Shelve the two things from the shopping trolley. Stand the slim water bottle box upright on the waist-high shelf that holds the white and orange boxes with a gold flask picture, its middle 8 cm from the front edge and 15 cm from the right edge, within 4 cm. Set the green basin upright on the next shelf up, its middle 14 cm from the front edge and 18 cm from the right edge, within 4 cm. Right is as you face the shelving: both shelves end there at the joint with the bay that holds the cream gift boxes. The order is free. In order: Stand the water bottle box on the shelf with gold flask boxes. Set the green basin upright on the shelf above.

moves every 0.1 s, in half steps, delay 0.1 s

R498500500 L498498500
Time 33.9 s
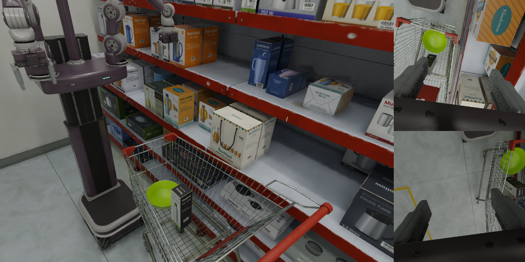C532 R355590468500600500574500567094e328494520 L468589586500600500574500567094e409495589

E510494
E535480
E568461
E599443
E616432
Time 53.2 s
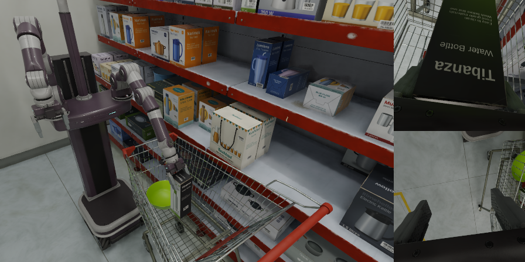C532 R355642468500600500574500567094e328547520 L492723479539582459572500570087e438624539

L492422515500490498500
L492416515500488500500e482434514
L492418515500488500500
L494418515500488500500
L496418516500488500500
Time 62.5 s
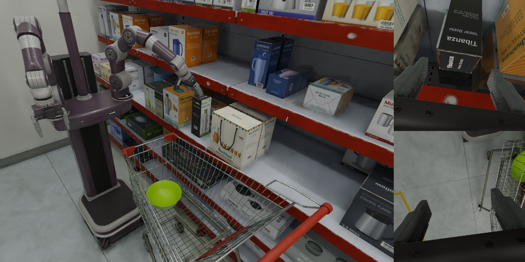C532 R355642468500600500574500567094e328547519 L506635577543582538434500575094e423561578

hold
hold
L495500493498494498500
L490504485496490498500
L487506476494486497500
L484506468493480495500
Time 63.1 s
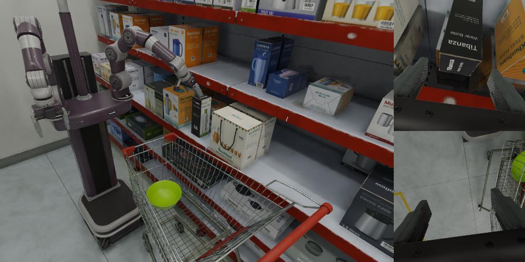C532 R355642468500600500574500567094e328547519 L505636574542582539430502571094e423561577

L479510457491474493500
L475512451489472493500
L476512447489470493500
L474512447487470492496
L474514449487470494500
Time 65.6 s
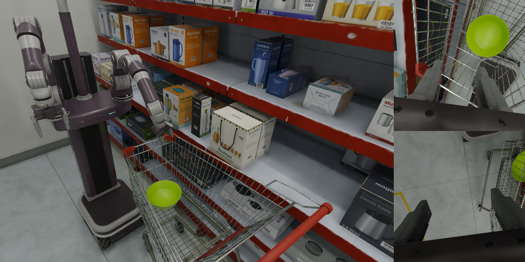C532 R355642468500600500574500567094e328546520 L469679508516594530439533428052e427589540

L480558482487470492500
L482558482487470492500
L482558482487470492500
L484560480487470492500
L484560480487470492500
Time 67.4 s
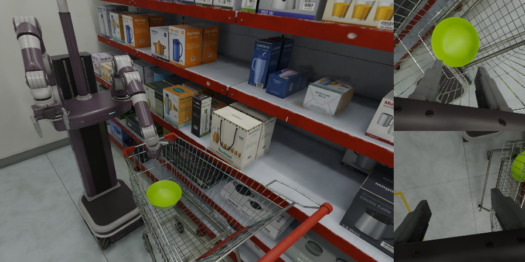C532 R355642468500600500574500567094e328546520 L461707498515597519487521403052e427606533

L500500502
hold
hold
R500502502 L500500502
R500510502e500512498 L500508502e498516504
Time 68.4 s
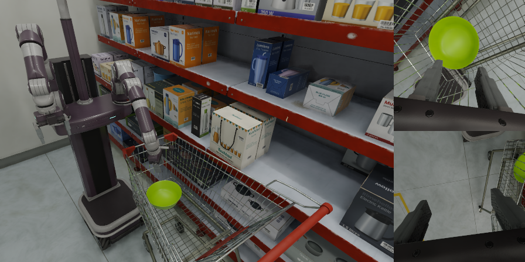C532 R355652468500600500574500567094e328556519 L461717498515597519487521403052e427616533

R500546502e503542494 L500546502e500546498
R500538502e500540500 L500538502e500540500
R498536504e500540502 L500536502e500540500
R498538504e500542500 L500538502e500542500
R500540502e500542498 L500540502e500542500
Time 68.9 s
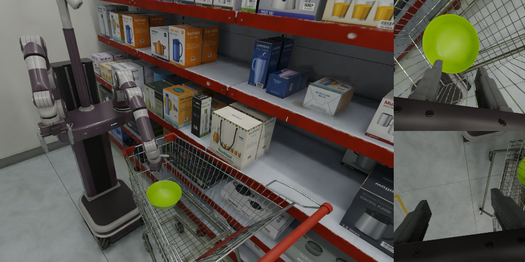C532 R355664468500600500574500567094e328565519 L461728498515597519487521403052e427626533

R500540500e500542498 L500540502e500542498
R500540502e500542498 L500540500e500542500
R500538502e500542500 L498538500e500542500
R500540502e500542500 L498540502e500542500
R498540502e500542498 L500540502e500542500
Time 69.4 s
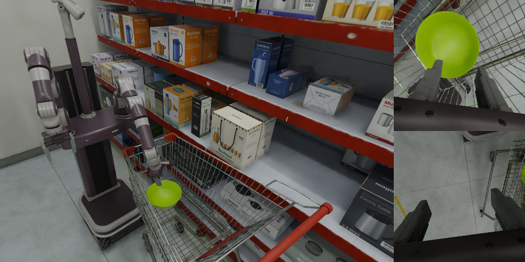C532 R355675468500600500574500567094e329577519 L461740498515597519487521403052e427638533

R498540502e500540500 L500540502e500542500
R500538502e500542500 L500538502e500540500
R500538502e500542500 L500538502e500540500
R500534502e500540502 L500534502e500538500
R500528502e497540506 L500526502e498534502
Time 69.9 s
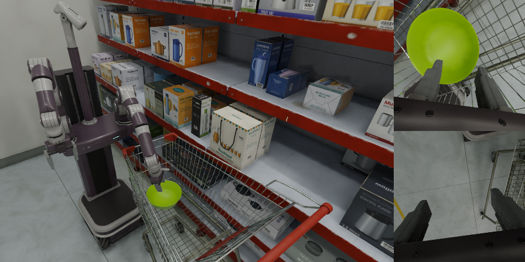C532 R355688468500600500574500567094e328591519 L461752498515597519487521403052e427651533

R500516502 L500514502
hold
L500500500
hold
hold
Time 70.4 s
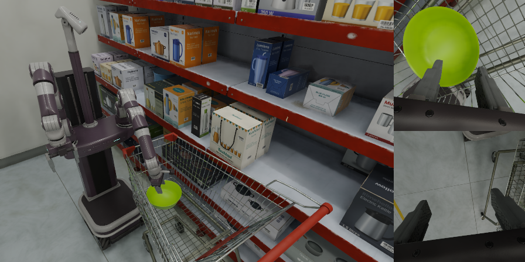C532 R355690468500600500574500567094e328594519 L461754498515597519487521403052e427654533

L498512500
L496526498
L494542495
L495554493
L495558491500500498500
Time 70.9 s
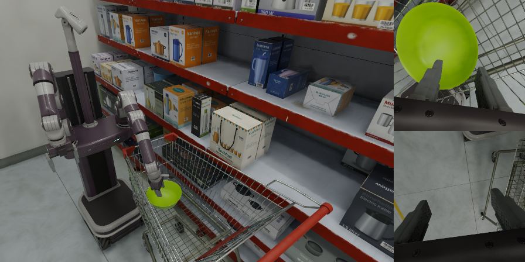C532 R355690468500600500574500567094e328594519 L460763497515597519487521403052e427661531

L493558493
L493556493500500500500
L493556493
L495544493
L496530496
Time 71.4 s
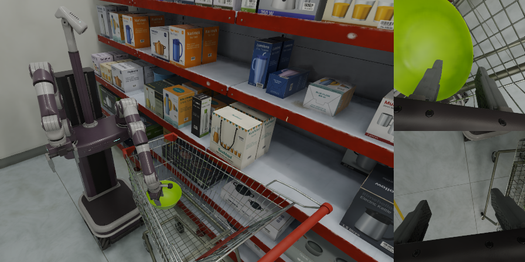C532 R355690468500600500574500567094e328594519 L459778495515597521487523404052e427673528

L498514498500502500500
L500502500
L500500502
hold
hold
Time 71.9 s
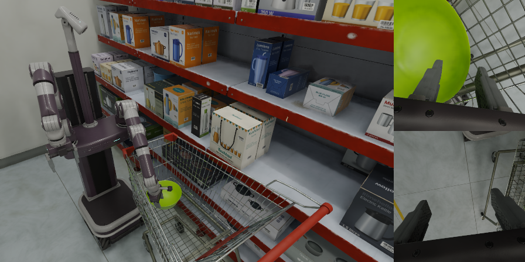C532 R355690468500600500574500567094e328594519 L459781495515597521486523404052e427677527

L500506502
L500518502
L500530502
L500538502
L502542504
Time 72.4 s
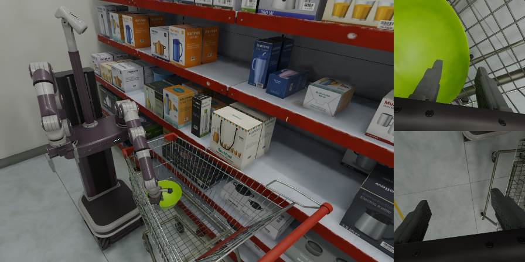C532 R355690468500600500574500567094e328594519 L459787495515597521486523404052e427683527

L502540504
L500532504
L500522502
L500510502
hold
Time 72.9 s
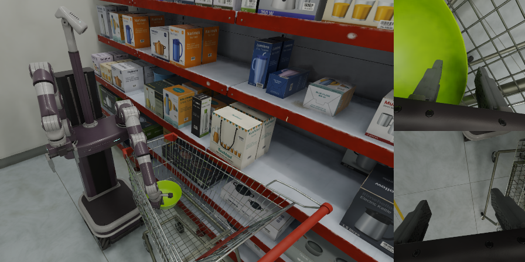C532 R355690468500600500574500567094e328594519 L459795495515597521486523404052e427691527

hold
L500498502500500498486
hold
L500498500
hold
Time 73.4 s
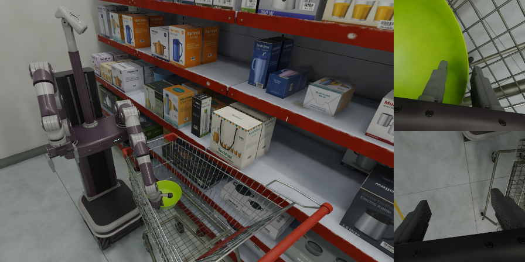C532 R355690468500600500574500567094e328594519 L459795495516597521486523404038e427691527

L500498502498500500488
hold
hold
hold
L500500500500500500488
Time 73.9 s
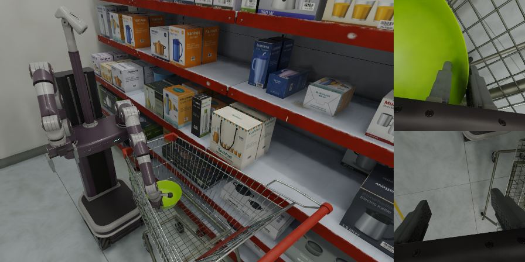C532 R355690468500600500574500567094e328594519 L459795495516597520486522404026e427691527

hold
L500498502
hold
L500498502500500500486
hold
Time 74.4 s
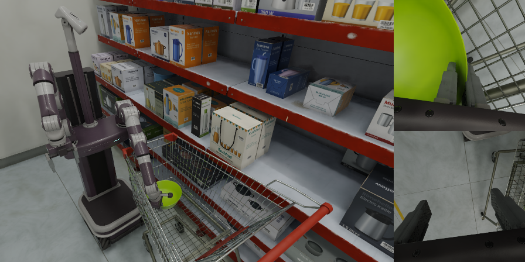C532 R355690468500600500574500567094e328594519 L459795496516596521486523404012e427691527

R500498502
L500502498
L500502498496500502500
hold
hold
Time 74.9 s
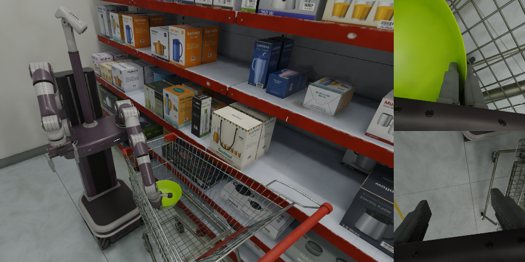C532 R355690468500600500574500567094e328594519 L459795496516596523487525404010e427691527

L500496498
L502488498496502502500
L504480498
L504472500498500502500
L504460502500500500500
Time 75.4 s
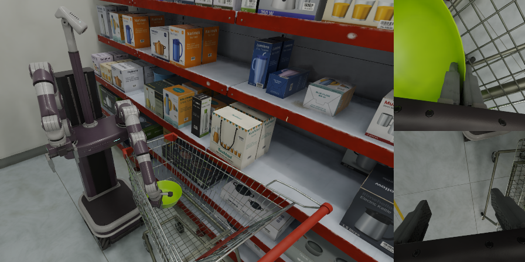C532 R355690468500600500574500567094e328594519 L460791496515596522486525404008e428687527

L504452504504500498500
L506450505
L506450505506500501500
L506456505506500501500
L504464504e498484504
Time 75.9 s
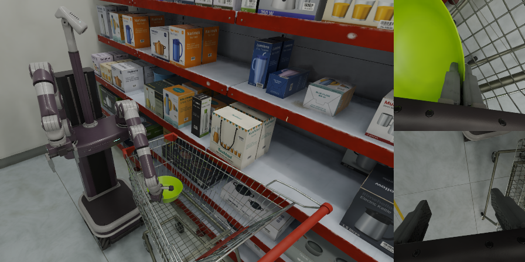C532 R355690468500600500574500567094e328594519 L461779496516595525486527405007e428677527

L502472502504500498500
L502480502
L500490502
L500496502
hold
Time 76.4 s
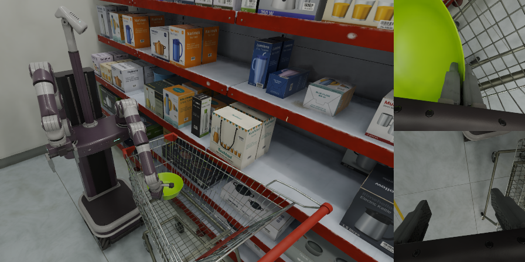C532 R355690468500600500574500567094e328593519 L462774497516595527486529405007e428674527

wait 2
R500494502 L498494502
R500488502 L498488502
R498482502e500486500 L500482502e502484498
R498476502e502476498 L500474502e502478498
R500472502e502470496 L500468500e502474498
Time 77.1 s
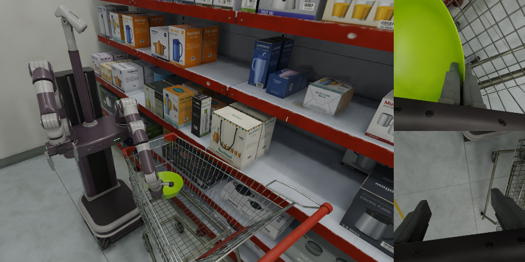C532 R355686468500600500574500567094e328591520 L462770497516595527486529405007e428670527

R500466502e502466498 L500464502e500468498
R500458502e500462500 L500458502e500462500
R500452502e500460502 L500452502e500458500
R500450502e498460504 L500450502e500454500
R500454502e500462502 L498454502e500458498
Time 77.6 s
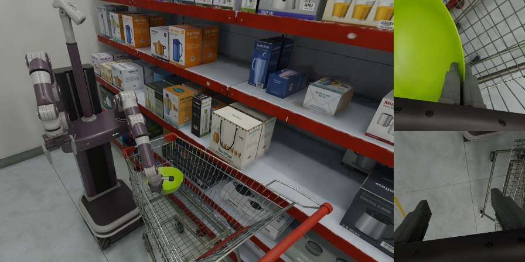C532 R355674468500600500574500567094e328580520 L462759497516595527486529405007e428658527

R500460502e500462498 L500460502e500464498
R498462502e502460498 L500460502e500466500
R498460502e500460498 L500456502e500462500
R500460504e500460498 L498458502e500462498
R500460504e500460498 L500460502e500464498
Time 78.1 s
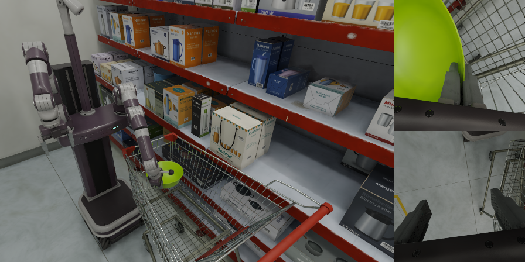C532 R355663468500600500574500567094e328569520 L462747497516595527486529405007e428647527

R500458502e500460498 L500458502e502462498
R500458502e500460498 L500458502e500462498
R500458502e500460498 L498458502e500462500
R498460502e500460498 L498458502e500462500
R498458502e500460498 L500456502e502460498
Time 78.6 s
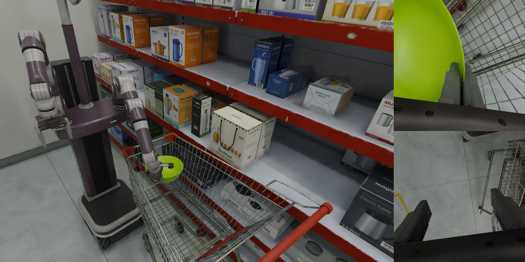C532 R355652468500600500574500567094e328558520 L462736497516595527486529405007e427636527

R500458502e500460498 L500456502e502462498
R500458502e500460498 L500458502e500464500
R500460502e500460498 L500460502e500464498
R500456502e500460500 L500456502e500460498
R500458504e500460500 L500456502e500460500
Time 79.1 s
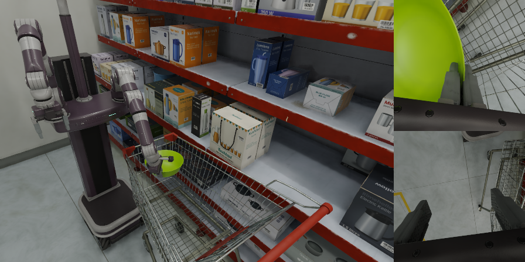C532 R355641468500600500574500567094e328547521 L462725497516595527486529405007e428625527

R498460504e500460498 L498458502e500464498
R498460502e502460496 L498460502e500464498
R500458502e500460498 L500458502e500460498
R500458502e500460500 L500456502e502460500
R500460502e500460498 L500458502e500464500
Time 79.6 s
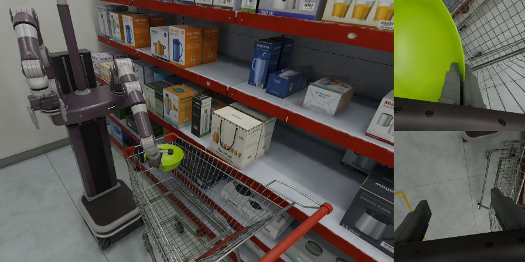C532 R355630468500600500574500567094e328535521 L462714497516595527486529405007e428614527

R500462502e502460498 L500460502e500466500
R500458504e500460498 L500458502e500462498
R498456504e500460500 L498456502e500458498
R498458502e500460498 L498458502e500462498
R500460502e502460498 L500460504e500464500
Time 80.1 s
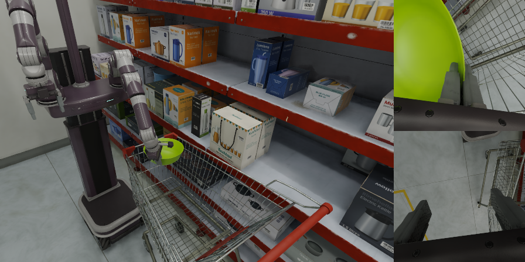C532 R355618468500600500574500567094e328524521 L462703497516595527486529405007e428603527

R500460502e500460498 L500458504e502464500
R500456502e500460500 L500454502e500460500
R500458504e500460500 L500458502e500462498
R498460504e500460498 L500458502e502462498
R498460502e500460498 L498458502e500462498
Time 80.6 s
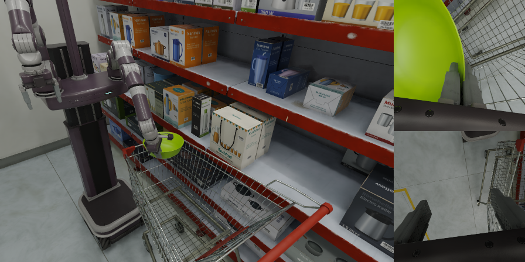C532 R355607468500600500574500567094e328513521 L462692497516595527486529405007e428591527

R500458502e500460498 L498458502e500462500
R500458502e500460498 L500458502e500462500
R500460504e500460498 L500460504e502464498
R500462504e502460496 L500460504e502464498
R498464502e503460494 L500464502e500468498
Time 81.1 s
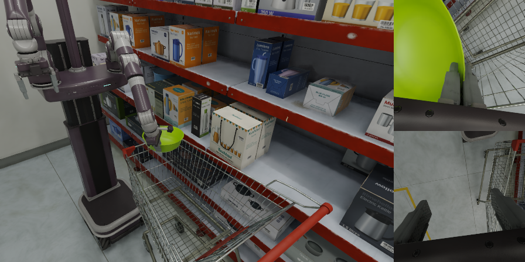C532 R355596468500600500574500567094e328502520 L462681497516595527486529405007e428580527

R498470502e503462492 L498470502e500472498
R500476502e503472494 L498476502e500478498
R500484504 L500480502
R500490504e500492500 L500488504e500492500
hold
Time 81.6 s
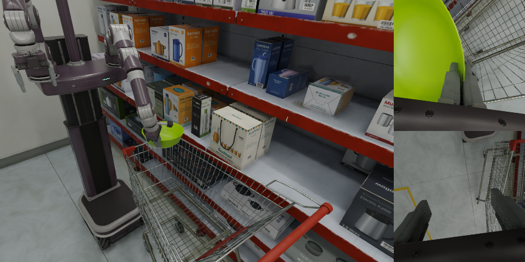C532 R355591468500600500574500567094e328496520 L462676497516595527486529405007e428575527

hold
hold
hold
L500484504
L499470508
L501456512502502500500
